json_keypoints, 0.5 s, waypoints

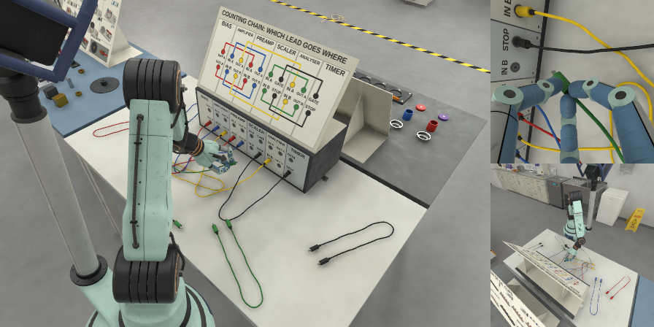R 437 232 77, 58 -25 -77, -71 32 -63, 9, tips 0 -21 147, 8 0 142, -8 -1 142. Base. Camera -130 -355 925, 52 46 -72, 66 -75 0
{"arm": {"points": [366.7, 261.1, 169.5, 446.8, 227.0, 85.7, 426.5, 236.1, 67.5], "thumb": [0.0, -20.5, 146.8], "index": [8.4, -0.5, 142.5], "middle": [-8.1, -0.7, 141.9]}, "base": [0.0, 0.0, 0.000]}

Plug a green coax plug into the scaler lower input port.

{"arm": {"points": [433.4, 230.6, 165.2, 520.4, 230.1, 81.2, 497.6, 230.2, 62.8], "thumb": [0.0, -20.0, 146.3], "index": [-8.3, -3.5, 132.5], "middle": [8.9, -4.7, 130.8]}}
